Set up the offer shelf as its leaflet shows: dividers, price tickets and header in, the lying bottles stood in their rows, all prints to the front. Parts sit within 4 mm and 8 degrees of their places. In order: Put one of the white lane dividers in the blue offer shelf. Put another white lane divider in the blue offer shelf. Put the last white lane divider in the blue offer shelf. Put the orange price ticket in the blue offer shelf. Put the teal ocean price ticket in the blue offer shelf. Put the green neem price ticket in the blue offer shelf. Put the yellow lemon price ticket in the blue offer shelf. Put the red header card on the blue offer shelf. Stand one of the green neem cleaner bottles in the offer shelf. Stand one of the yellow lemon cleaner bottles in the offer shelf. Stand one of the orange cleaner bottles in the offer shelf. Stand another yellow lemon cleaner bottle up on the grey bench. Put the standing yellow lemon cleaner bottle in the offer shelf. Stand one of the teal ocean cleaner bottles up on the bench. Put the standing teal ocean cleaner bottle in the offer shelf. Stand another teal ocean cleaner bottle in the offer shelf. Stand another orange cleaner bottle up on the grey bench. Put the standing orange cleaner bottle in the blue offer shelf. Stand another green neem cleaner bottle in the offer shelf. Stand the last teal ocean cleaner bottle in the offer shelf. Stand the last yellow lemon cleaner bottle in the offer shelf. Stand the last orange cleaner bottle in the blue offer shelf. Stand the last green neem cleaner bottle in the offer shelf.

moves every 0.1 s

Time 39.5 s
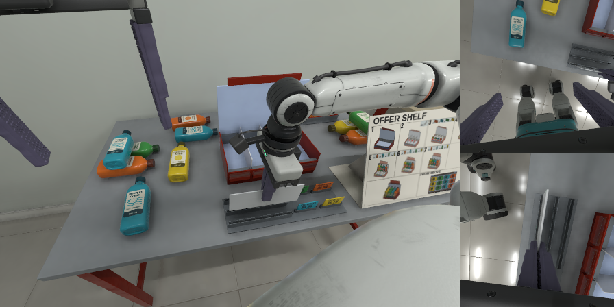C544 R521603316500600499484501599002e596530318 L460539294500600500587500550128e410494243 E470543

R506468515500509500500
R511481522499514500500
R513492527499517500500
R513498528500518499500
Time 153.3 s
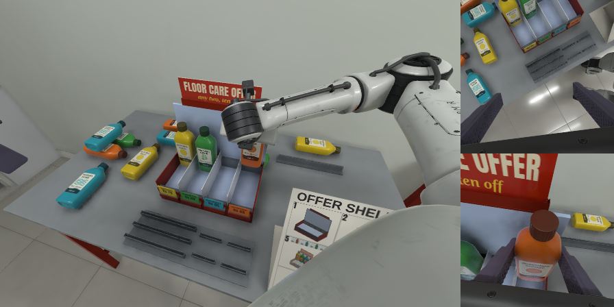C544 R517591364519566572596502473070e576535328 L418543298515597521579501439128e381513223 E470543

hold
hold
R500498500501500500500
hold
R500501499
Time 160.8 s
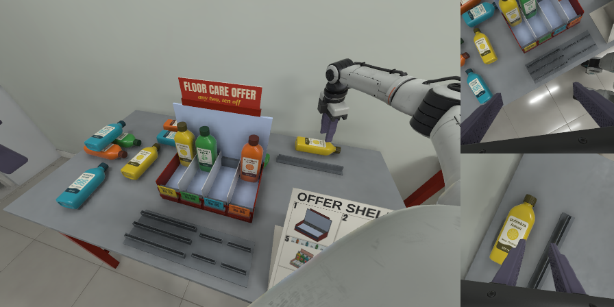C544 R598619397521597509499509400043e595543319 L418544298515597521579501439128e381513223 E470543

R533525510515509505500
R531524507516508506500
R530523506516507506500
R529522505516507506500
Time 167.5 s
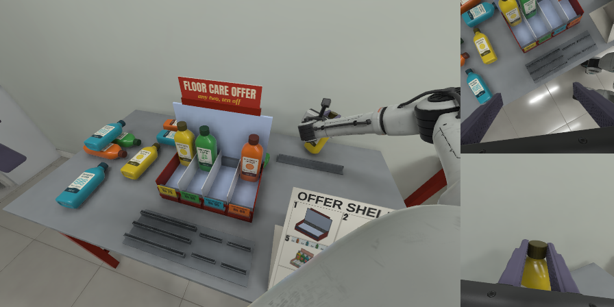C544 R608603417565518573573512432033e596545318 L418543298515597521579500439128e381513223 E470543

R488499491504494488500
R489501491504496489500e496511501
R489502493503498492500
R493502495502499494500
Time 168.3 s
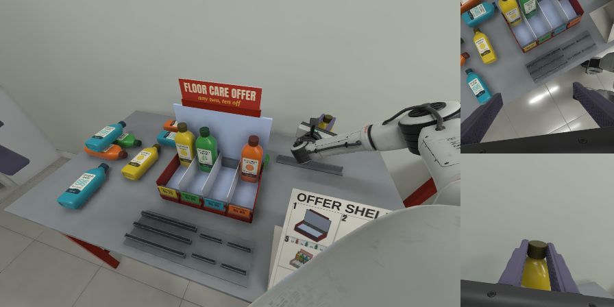C544 R601604413561500579579502439033e594552319 L418544298515597521579500439128e381514223 E470543

hold
R501504500
R501505500499500499520
hold
R502506500
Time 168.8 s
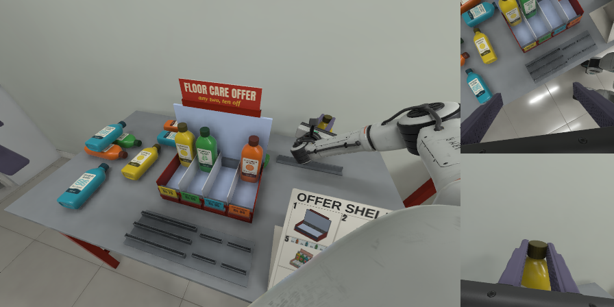C544 R601604413561499579579501439033e594552319 L418544298515597521579500439128e381514223 E470543

hold
hold
hold
R500499500
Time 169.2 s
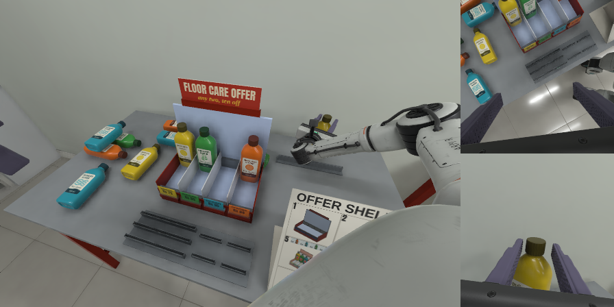C544 R601605412561500579579501439053e593553319 L418544298515597521579500439128e381513223 E470543

R501500501497500502500
R501500502494499505500
R500500502490497507500
R499500502487495508500
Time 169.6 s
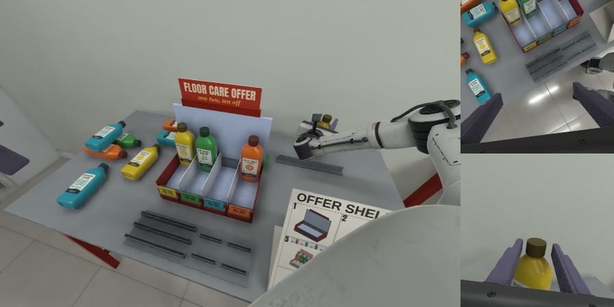C544 R601605413559511580580500441053e597549317 L418544298515597521579500439128e381513223 E470543

R499501501486495509500
R499501500486495510500
R499502500486495510500
R499501500486495509500
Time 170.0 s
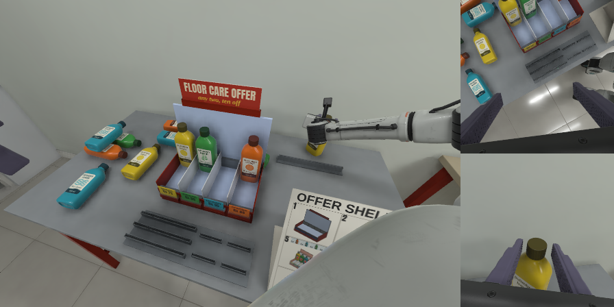C544 R601606413550535579585500447053e606544310 L418544298515597521579500439128e381514223 E470543

R500501500486494509500
R500502500485494509500
R500502500485495508500
R499501500486495507500
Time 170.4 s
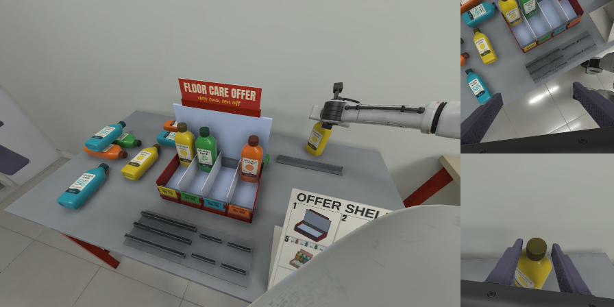C544 R600607413538558572589500454053e611542305 L418544298515597521579500439128e381514223 E470543

R499500500490496506500
R499500500494498504500
R500501500497499501500
hold
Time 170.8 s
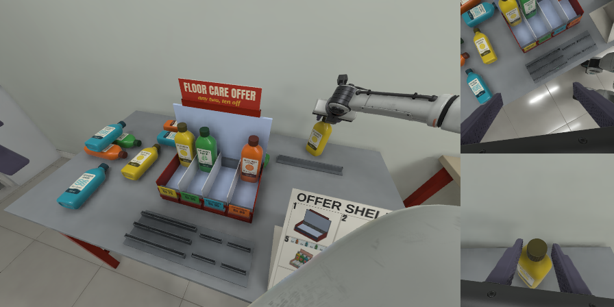C544 R600607413531567567590501457053e612541304 L418544298515597521579500439128e381514223 E470543

hold
hold
R499497499500499501493
R498495499500498501460
R499496499500498501460
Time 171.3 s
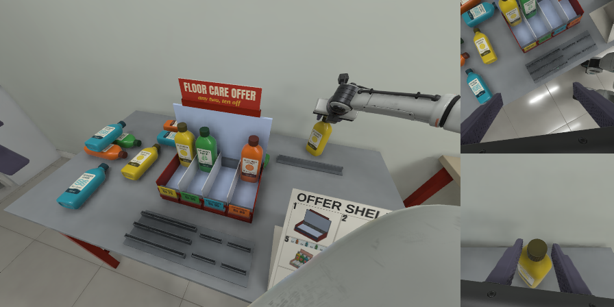C544 R600606413529568567591502459049e612541303 L418544298515597521579500439128e381513223 E470543

R500499500500499500460
R500500500500500500468
hold
hold
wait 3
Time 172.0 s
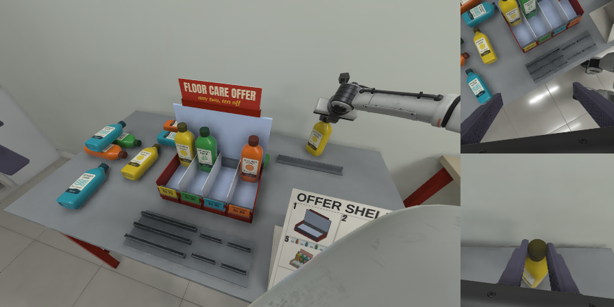C544 R600606413529568568591502459033e613541303 L418544298515597521579500439128e381513223 E470543

R500495500500499500500
R500488500500497500500
R499475501501495500500
R498465500501492500500
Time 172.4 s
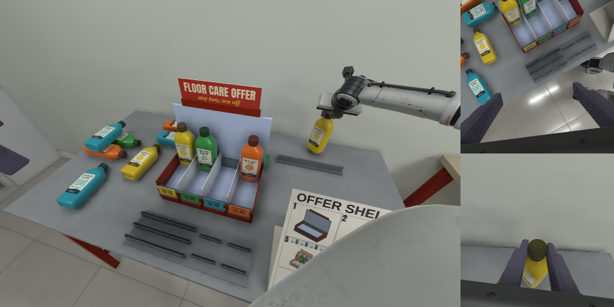C544 R599600413525568569594502465033e614540301 L418544298515597521579500439128e381513223 E470543

R494460495501488500500
R490461489502485500500
R486467484502484500500e514507476
R483472481501484500500
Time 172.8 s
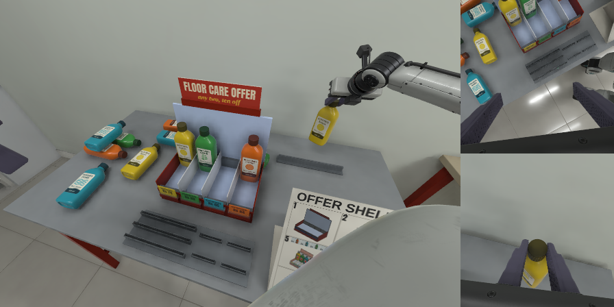C544 R595584407508568573599502487033e620540292 L418543298515597521579500439128e381513223 E470543

R481477480501483500500
R481479479501483500500e509508478
R482482478501483500500
R481483479501483500500
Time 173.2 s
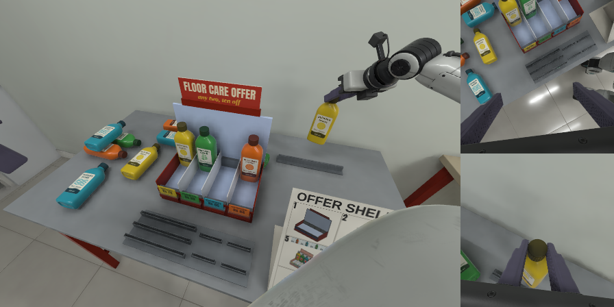C544 R587576398490568573599502512033e624544283 L418543298515597521579500439128e381513223 E470543

R482484480501483500500
R483483481501482500500
R484484481501483500500
R484485481501483500500
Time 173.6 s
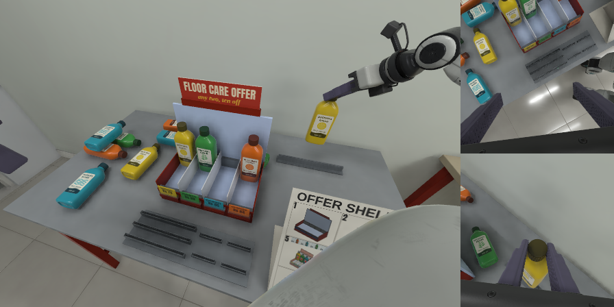C544 R579570390471568568593502537033e626546278 L418543298515597521579500439128e381513223 E470543

R483488481501483500500
R483491481500483501500
R482491480500483501500e500506498
R483491480501483500500
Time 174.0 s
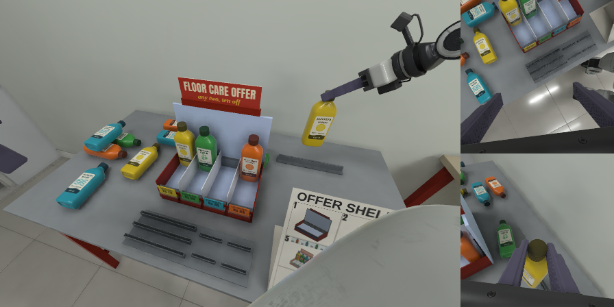C544 R572566381454568558580503560033e626547276 L418543298515597521579500439128e381513223 E470543

R483494480501483500500
R482496479500483500500
R481496479500483500500
R481496479501483500500
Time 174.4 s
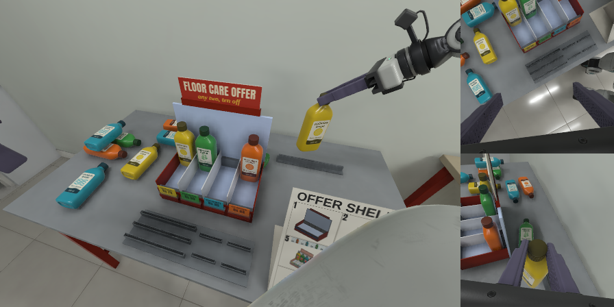C544 R564564372441568544562502579033e626548276 L418543298515597521579500439128e381513223 E470543

R481497478500483500500
R483497479500485500500
R489497487500491501500
hold
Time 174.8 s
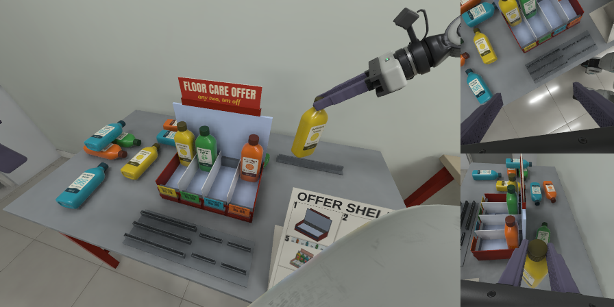C544 R558564365434567533547503588033e626548277 L418543298515597521579500439128e381513223 E470543

R500498499500499500500
hold
hold
R492498490501493501500
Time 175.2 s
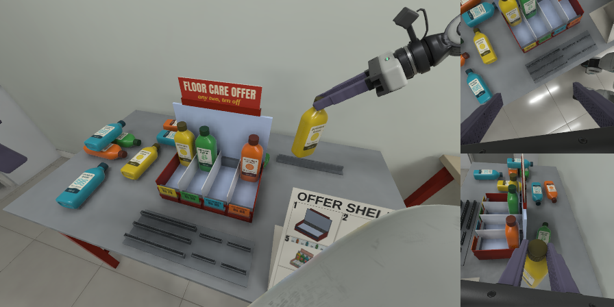C544 R557564365434568532545502589033e626547277 L418543298515597521579500439128e381513223 E470543

R484497481501486501500
R480496476500483500500e497501508
R479496475500483500500
R478496475500483500500
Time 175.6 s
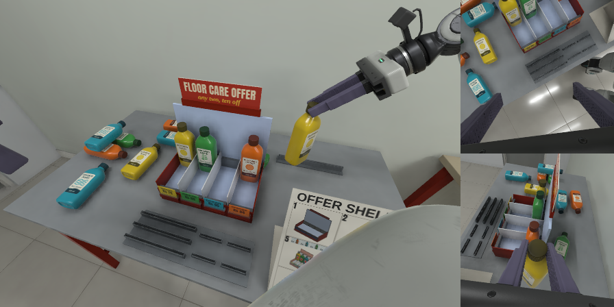C544 R548563355427567514521502598033e625548280 L418544298515597521579500439128e381513223 E470543

R478497474500483500500
R476496472500483500500
R473495469500483500500
R470495469500484501500
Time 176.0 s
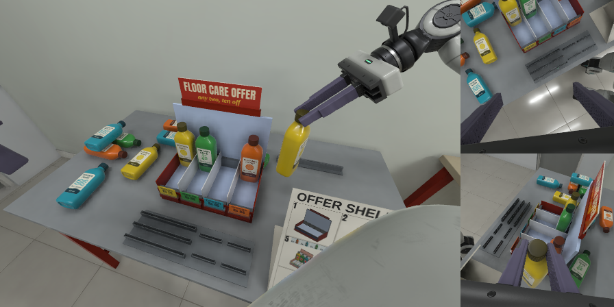C544 R537562342426568495495502600033e624545284 L418544298515597521579500439128e381513223 E470543

R466495471500485501500
R462495476500487500500
R458494482500489500500
R455494489500493500500
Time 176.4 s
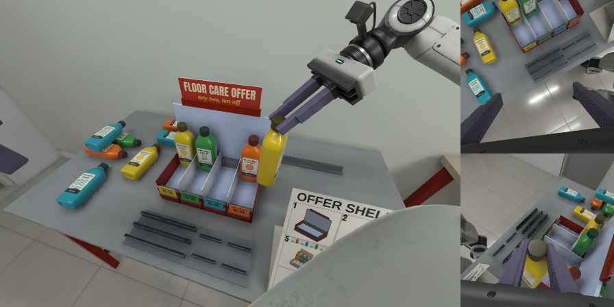C544 R520560333428567481477503597033e620540292 L418544298515597521579501439128e381513223 E470543

R453494493
R453494496501502501500
R453494497501504501500
R454495498500505500500e478483523
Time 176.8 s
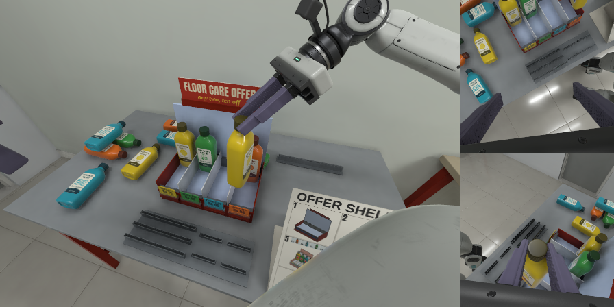C544 R499559330428567483479502598033e612535303 L418544298515597521579501439128e381513223 E470543

R453494498499506500500
R453493498500507501500
R454493497500507501500
R461494498500506500500
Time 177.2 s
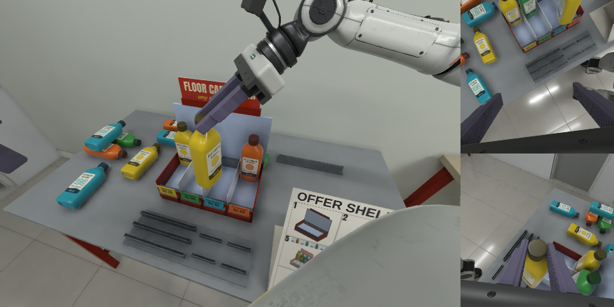C544 R478557329427567489487502599033e601527313 L418543298515597521579501439128e381513223 E470543

R470495500500505500500
R480496501e486489507
R489497501500502501500
R496497501
